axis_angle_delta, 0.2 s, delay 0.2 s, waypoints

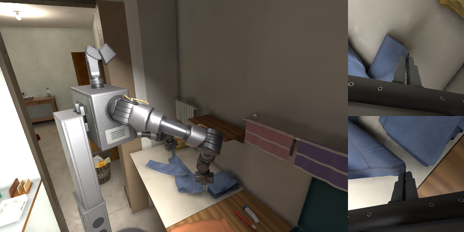R 460 -384 79, 17 4 -98, 55 -83 6, 3. L 605 78 70, 25 2 -97, 96 -11 24, 5. Base. Camera -247 -925 874, 62 71 -33, 74 -67 -5

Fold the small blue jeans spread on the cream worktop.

right position: 0.2 0.7 2.7; rotation: 0.23 0.40 -0.89 1.1; gripper: 0.5
left position: 1.8 1.8 2.4; rotation: 0.02 -0.97 -0.25 5.6; gripper: 0.7
base: 0.0 0.0 0.0
